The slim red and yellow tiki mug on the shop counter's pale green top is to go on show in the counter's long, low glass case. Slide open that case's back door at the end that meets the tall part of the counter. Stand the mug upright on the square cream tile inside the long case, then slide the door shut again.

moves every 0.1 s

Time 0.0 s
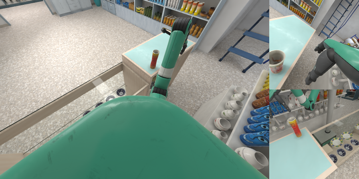C558 R574610396500600500574500567119t521486652i530630654m506630655

hold
R499505500501500500500
R498513500504499499500
R496525499506499499500
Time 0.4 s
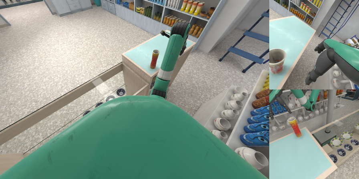C558 R574614396501600504573496568119t521486652i530630654m506630655

R493536497508499500500
R490544493508499502500
R487549489506499505500
R486551486504500507500
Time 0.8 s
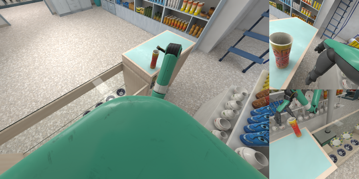C558 R568634393496599514573493568119t521486652i530630654m506630655

R485550484502501509500
R484548483500501510500
R483548482499500511500
R483548481499500511500
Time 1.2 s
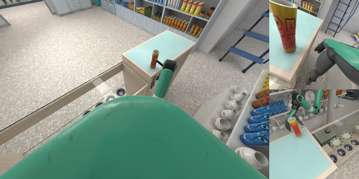C558 R560656385481597514573504568119t521486652i530630654m506630655

R482547481499501511500
R482547481498501512500
R482547480498501512500
R482546480498502512500
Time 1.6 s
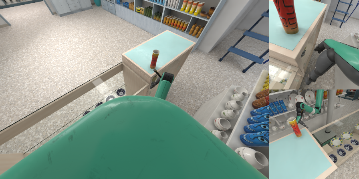C558 R551677376464593512572519566119t521486652i530630654m506630655

R481546479498502512500
R481547480498501512500
R481546480498501512500
R481546480498502512500
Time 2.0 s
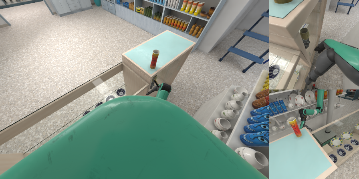C558 R542698367448585510569535564119t521486652i530630654m506630655

R480546479498502512500
R480546480498502512500
R479547481498502512500
R479544483498502511500
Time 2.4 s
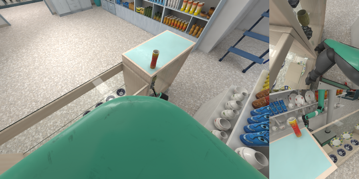C558 R532719358433574509562550560119t521486652i530630654m506630655

R479540485498502510500
R483532488499501508500
R488522492500501505500
R493512496500501503500
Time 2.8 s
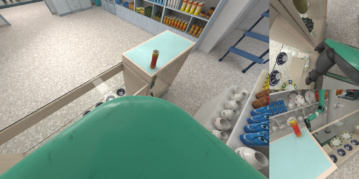C558 R525731354426566509558557558119t521486652i530630654m506630655

R497505498
hold
hold
R500500501
R497505505
